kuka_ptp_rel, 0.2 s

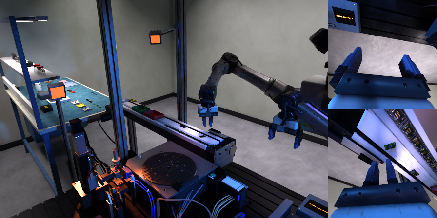R joints -35 127 27 100 118 -73 -27, 496 -419 229, 0 -1 -100, 79 -61 0, 20. L joints 86 6 -65 98 89 -115 90, 446 -47 258, 0 0 -100, 0 -100 0, 94. Torso joints 251. Base. Camera 1381 318 771, -58 -72 -37, -77 64 -4

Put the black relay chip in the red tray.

R: PTP_REL {A1 -4.52, A2 1.64, A3 2.22, A4 -4.53, A5 0.86, A6 0.89, A7 -6.68}
